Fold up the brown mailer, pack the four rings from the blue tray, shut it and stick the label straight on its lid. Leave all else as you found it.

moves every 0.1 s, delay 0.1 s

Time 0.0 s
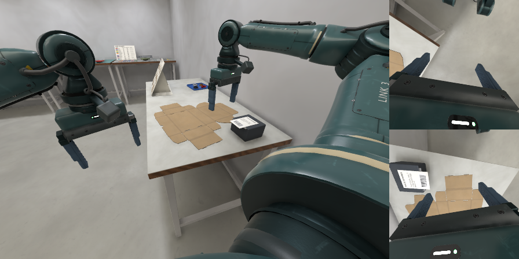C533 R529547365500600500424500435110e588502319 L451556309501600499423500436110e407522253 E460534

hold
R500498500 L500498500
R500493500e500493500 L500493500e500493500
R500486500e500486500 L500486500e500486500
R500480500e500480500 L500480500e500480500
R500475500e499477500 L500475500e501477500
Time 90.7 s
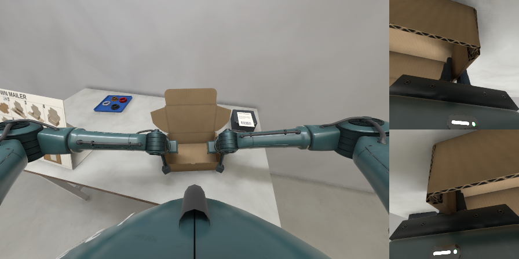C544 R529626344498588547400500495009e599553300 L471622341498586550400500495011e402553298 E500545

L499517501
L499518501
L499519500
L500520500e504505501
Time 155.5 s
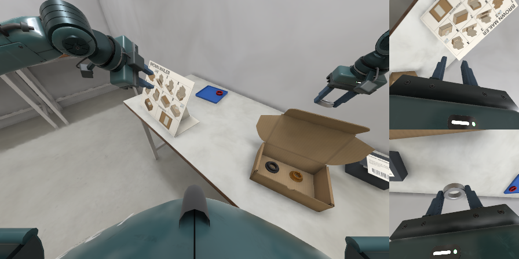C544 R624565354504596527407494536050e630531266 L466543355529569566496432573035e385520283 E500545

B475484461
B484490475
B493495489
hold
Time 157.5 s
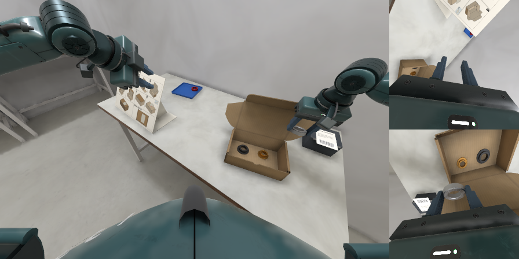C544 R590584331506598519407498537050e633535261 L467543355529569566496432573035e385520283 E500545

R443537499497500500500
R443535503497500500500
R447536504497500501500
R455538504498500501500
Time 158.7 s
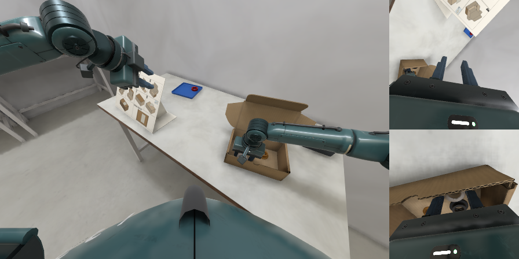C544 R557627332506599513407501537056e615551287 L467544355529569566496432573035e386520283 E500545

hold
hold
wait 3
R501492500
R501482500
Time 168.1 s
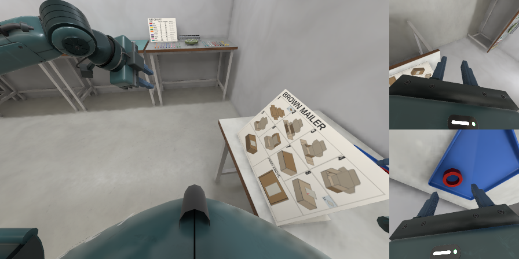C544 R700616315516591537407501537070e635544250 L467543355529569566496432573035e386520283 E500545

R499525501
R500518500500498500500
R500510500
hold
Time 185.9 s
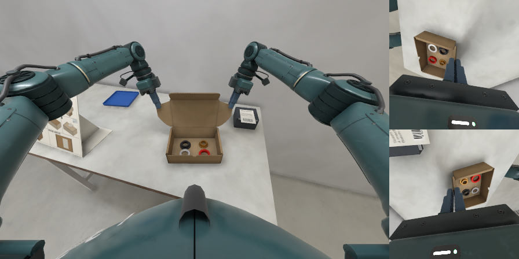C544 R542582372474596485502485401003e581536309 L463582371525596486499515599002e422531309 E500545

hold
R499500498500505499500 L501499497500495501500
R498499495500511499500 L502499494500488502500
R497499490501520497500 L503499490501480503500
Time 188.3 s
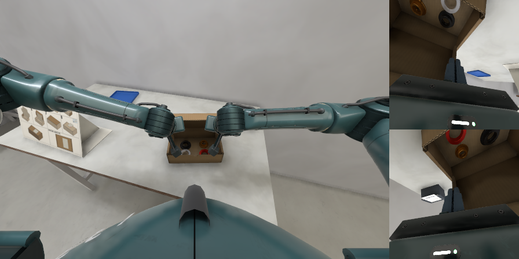C544 R527591343506574567402492516002e598542302 L478591343495573568402508484002e411522304 E500545

R502523486521496497500e495525498 L497525487521504503500e518531511
R502523489521496496500e493525499 L497525490521504503500e517538507
R501522491520496496500e490525499 L497524491519503503500e511545504
R501517494516497497500e491520499 L497519494514502503500e506540500
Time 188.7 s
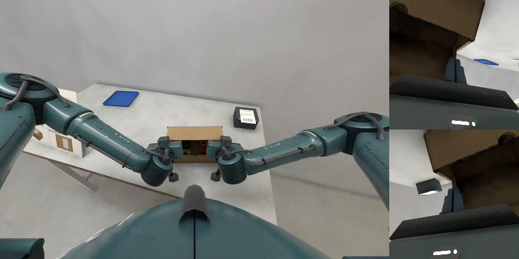C544 R528600337504548588401493508002e597552301 L477600337497547588401508493002e418534308 E500545

R500512496511498498500 L498513495509501502500e502528498
R500506498506499499500 L499507497504501501500e499516497
R500503499502500500528 L500504498501500500528e495510497
R501500500500500500500 L500501499e493508496
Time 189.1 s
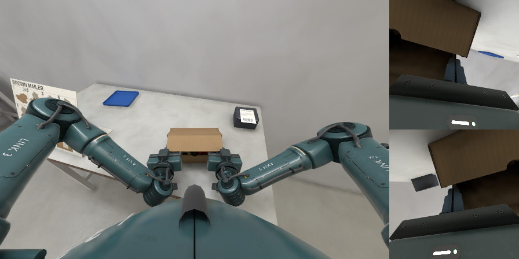C544 R528605335502531595400495504002e594558301 L476605335498531595400506496002e420547307 E500545

R502499500 L498500500e490507495
R508496500 L491495500e481503492
R515492501500499499500 L485492499e473502488
R525485506498496498500 L487491492498501501500e476504487
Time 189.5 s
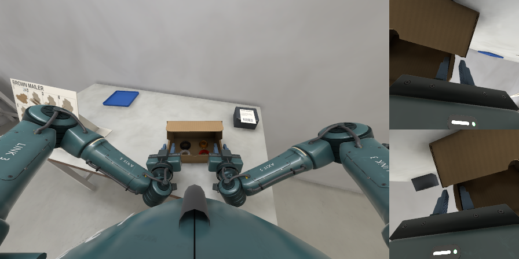C544 R530605335502531595400495504030e595558300 L475604335498532595400506496029e416549305 E500545

R533480511495491496489 L496491486496501501531e483506490
R536475519491484492500 L512488481493501501500e502504500
R533473525487478489479 L526484479492501501538
R521472528485475489500e544454449 L532474483491501501500
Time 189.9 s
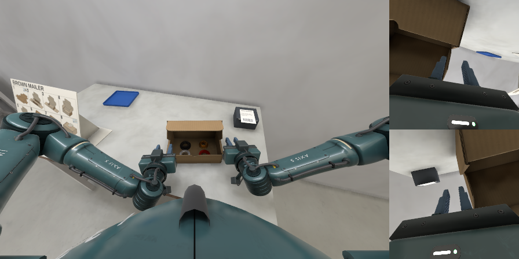C544 R542597340492538592400502491019e613542291 L474600330499537593400505497043e409551302 E500545

R508473528485474489500e524462465 L531466490491501501500
R495475526487475490495 L527462495492501501500
R485478523489479492500 L523466498493501501500
R479483519490482493500 L519470499494501501500
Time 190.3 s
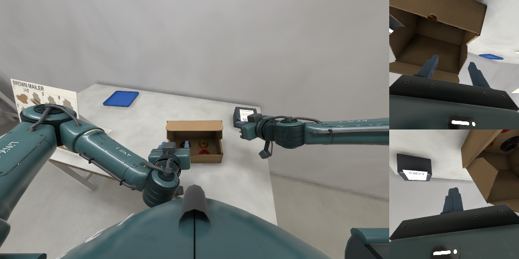C544 R546585352468560574413512452000e622518279 L487586325500549587400503498072e421547308 E500545

R478485517490483492500 L518472500494500500500e518482507
R482488516491485493500e452443518 L515475501495500500500e515474507
R485491514494489494500e461462513 L511480503496501500500e510474504
R487496510495491495500e474484511 L509485504497501500500e506478502
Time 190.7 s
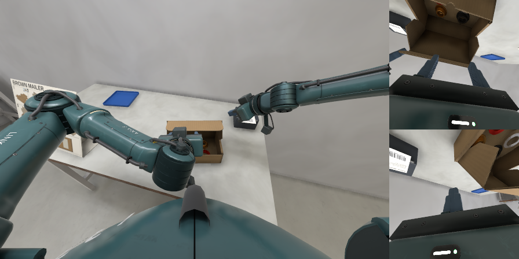C544 R539579359460571558426513434000e608500284 L494576325500556583400502498072e426541310 E500545

R486497509495491495500e486499511 L509486505497500500500e505480501
R486497509494490496500e498515512 L509487505496500501500e505480501
R486498508494490496500 L509487505496501501500e505480500
R484503509493488495500 L509486509496501501500e502478499
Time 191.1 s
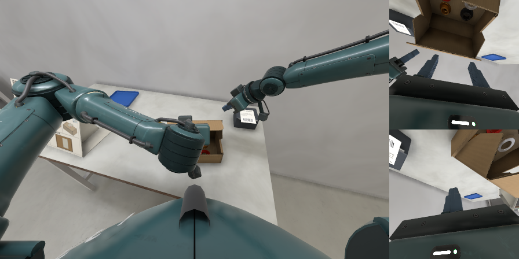C544 R532577364458578546438512423000e602501291 L498569327500561580400501499072e429530311 E500545

R474517513489480491500e481540532 L510485521495501500500e499478497
R466532515485474488500 L510486529494500500500e497485498
R465539513485473488500 L506492524495500500500e499492498
R468537511488476489500 L503497514497501500500e498498499
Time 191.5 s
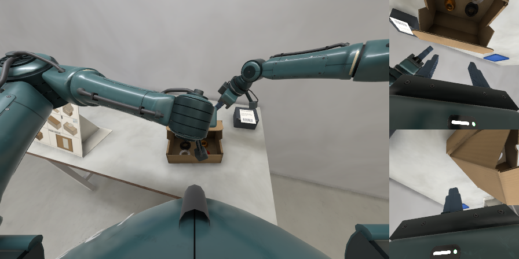C544 R521586369460590519464503407000e587518305 L502563335500566575400500499072e429523310 E500545

R474533508490479491500 L501498507
R480527507491483493500
R485523507493486494500
R488518506495489494500
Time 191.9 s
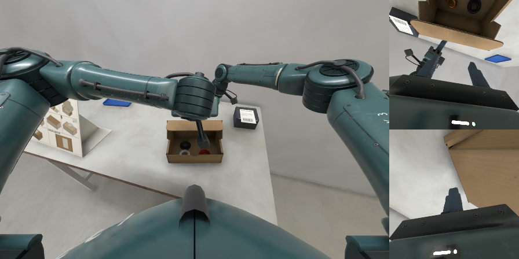C544 R511598372468595496489492401000e569529312 L502563338500568574400500500072e428523310 E500545

R491512504497493496500
R495506502498497498500
hold
hold
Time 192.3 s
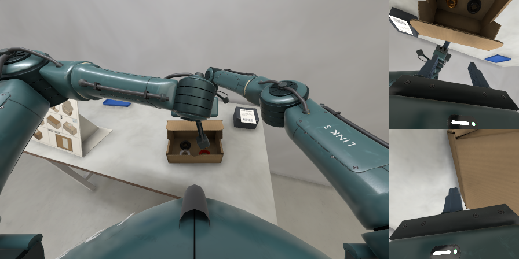C544 R507603373474596487501486401000e551538312 L502563338500567574400500500072e429523310 E500545

hold
hold
R500505500 L500504498
R501510498 L500509496
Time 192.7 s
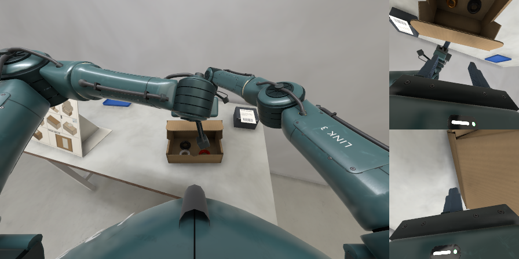C544 R507603373474596487500486401000e550539312 L502563338500567574400500500072e428523310 E500545

R501517495500499500500 L501517492
R501519494 L501523489
R500518493 L501529485
R500512493 L500530484
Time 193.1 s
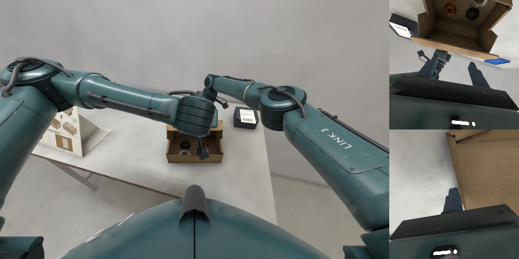C544 R508610371474596487501486401000e552541312 L503570334500567574400500500072e429526310 E500545

R501507494 L500531483e509515502
R501502497 L500530485e508513502
R500500499 L500527491
L499525496
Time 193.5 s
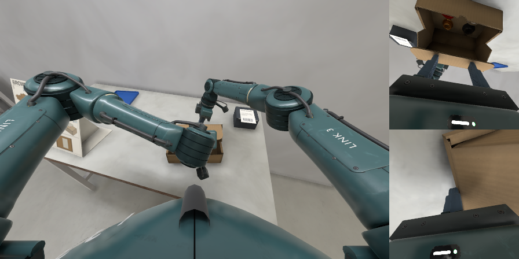C544 R508613369474596487501487401000e556541312 L503583328500567574400500500072e432533312 E500545

L499523501499499500500
L500520505
L500518506
L500516505
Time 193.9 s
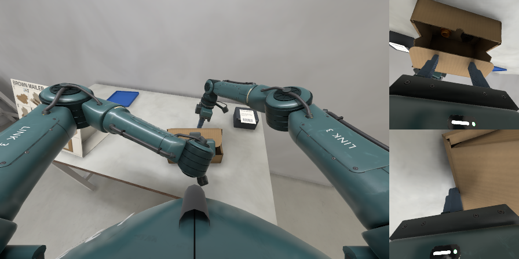C544 R508613369474596487501487401000e556541312 L503592328500568574400500499072e434539312 E500545

L500514505
L500513505
L500512504e501503500
L500512503e502503500
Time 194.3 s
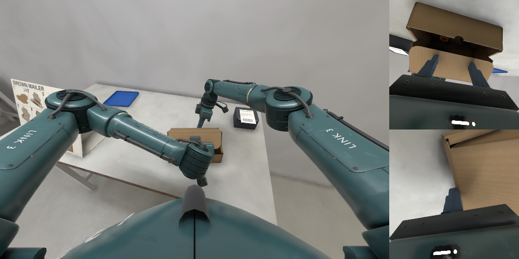C544 R508613369474596487501487401000e556541312 L503598330500568574400500499072e434543311 E500545

L500512502e501504500
L500513501
L500514499
L500514497
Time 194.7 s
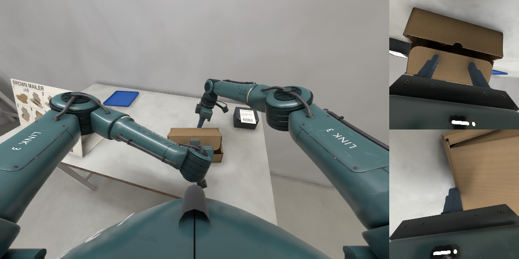C544 R508613369474596487501487401000e556541312 L503602330500568574400500499072e434544311 E500545

L500514496
L500513496
L500510498
L500506499
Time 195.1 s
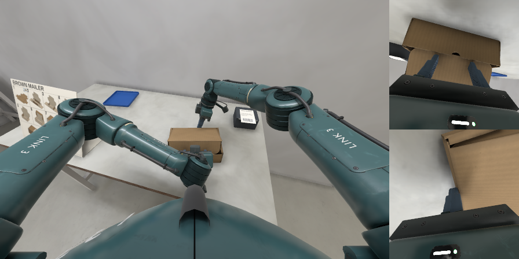C544 R508613369474596487501487401000e556541312 L503607328500568574400500499072e435548311 E500545

hold
L500501500
hold
hold
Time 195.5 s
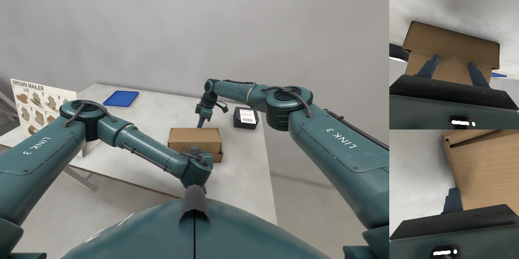C544 R508613369474596487501487401000e556541312 L503608328500568574400500499072e435549311 E500545

R500493501
R499484501501500500500
R496474495503500499500e515473501 Le500500500
R494471485505500498500e524463500 L500500501
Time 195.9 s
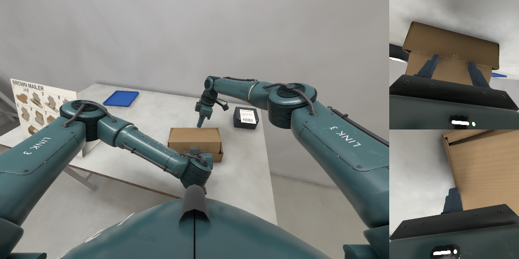C544 R507609369474596488501488401000e557539312 L503608327500568574400500499072e435549311 E500545

R494474473507499497500e529457497
R493480464508499497500
R494487459506500498500
R496494458504500499500 L500499499
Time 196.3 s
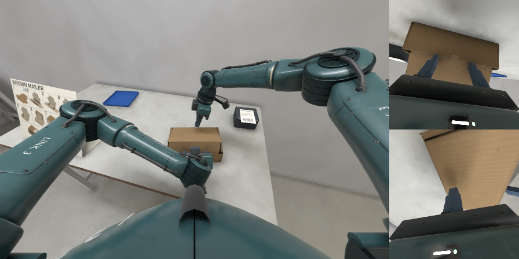C544 R504598355478598499501499400000e570519310 L503608328500568574400500499072e435549311 E500545

R498499465 L499497496
R499503477 L498495492
R500507488e500496499 L495492487e500495501
R500509494e497498500 L492489482
